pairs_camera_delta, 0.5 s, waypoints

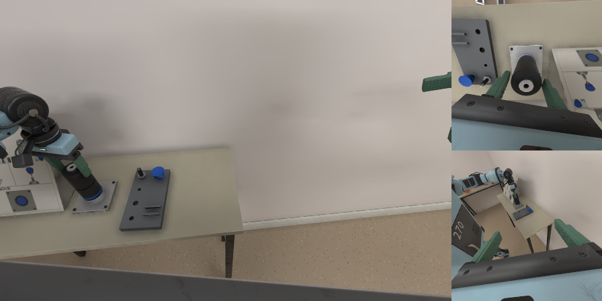R 308 -63 293, -86 7 50, 31 -71 63, 110. L -422 54 583, 0 70 72, -99 -11 11, 67. Base. Head 4 46. Camera 601, 0 -70 -72

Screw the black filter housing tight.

R: position x=+0 y=+0 z=+0 | L: position x=+0 y=+0 z=+0 rotation rx=-0.1 ry=-41.9 rz=-43.3 | base forward=+0 left=+0 turn_left=+0.0
